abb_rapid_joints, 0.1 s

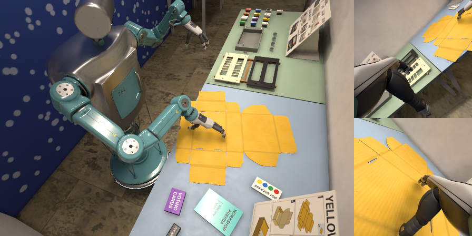R joints 71 14 -79 94 25 -82 74, 548 -2 791, 1 0 -100, 100 6 1, 96, tips 15 -37 106, 21 130 107, 4 130 108. L joints -10 51 59 136 73 -100 11, 342 452 969, 0 0 -100, -100 0 0, 96, tips 15 12 123, 21 -106 124, 4 -106 125. Torso joints 230. Base. Camera 728 -561 1590, -33 57 -75, 91 39 -11
T_ROB_R: MoveAbsJ [70.7,14.4,-79.5,94.0,24.8,-82.4,73.9], vmax, fine, tool0;
T_ROB_R: g_MoveTo 96.0;
T_ROB_R: Set_thumb [14.9,-36.6,106.2];
T_ROB_R: Set_index [21.2,130.0,107.3];
T_ROB_R: Set_middle [3.9,130.1,107.9];
T_ROB_L: MoveAbsJ [-10.2,51.5,59.3,135.6,73.1,-100.0,10.8], vmax, fine, tool0;
T_ROB_L: g_MoveTo 96.0;
T_ROB_L: Set_thumb [15.1,12.0,123.1];
T_ROB_L: Set_index [21.2,-105.6,124.2];
T_ROB_L: Set_middle [4.1,-106.2,125.3];
Set_torso [230.1];
Set_base [0.0,0.0,0.0];

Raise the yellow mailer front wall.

T_ROB_R: MoveAbsJ [72.3,12.8,-78.5,86.6,27.4,-76.0,67.3], vmax, fine, tool0;
T_ROB_R: Set_thumb [14.9,-36.8,106.0];
T_ROB_R: Set_index [21.1,130.1,107.2];
T_ROB_R: Set_middle [3.9,130.1,107.8];
